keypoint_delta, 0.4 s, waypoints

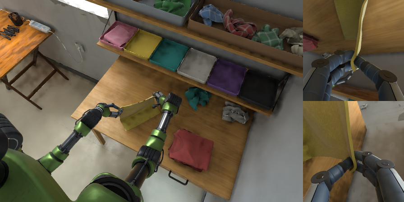R 40 1075 666, -44 48 76, -16 -87 46, 0, tips 0 -6 146, 12 6 148, -12 5 147. L -185 1073 556, 69 65 32, -44 2 90, 0, tips 0 7 146, 12 -6 147, -12 -5 148. Base. Camera 2017, 1 86 50, 100 -1 0

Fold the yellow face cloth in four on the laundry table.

R483526534501508496501508497t500518491i500485494m500487494 L482529538501503491500502490t500482491i500514494m500516492 B500500500
